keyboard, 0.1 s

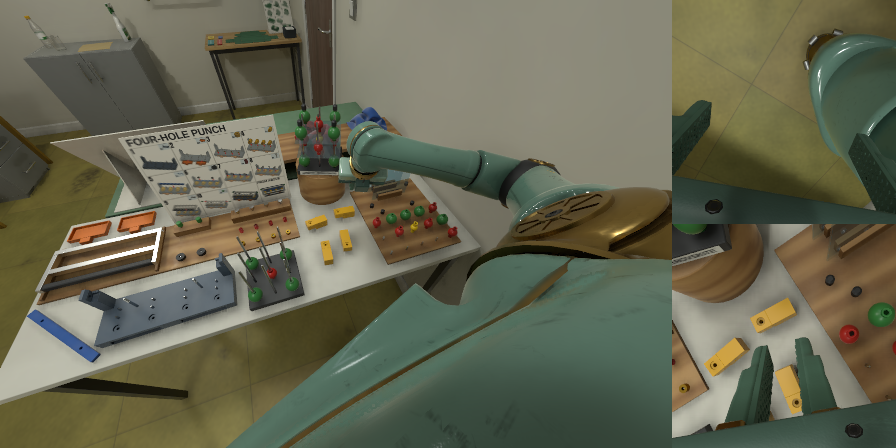R 60 433 486, -3 88 47, 100 4 -3, 20. L -293 669 -246, 0 100 0, 79 0 62, 110. Base. Head -38 51. Camera 1418, 0 78 63, 100 0 0

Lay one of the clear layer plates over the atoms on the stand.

R> d8 f2 w11 k2 e4 z3
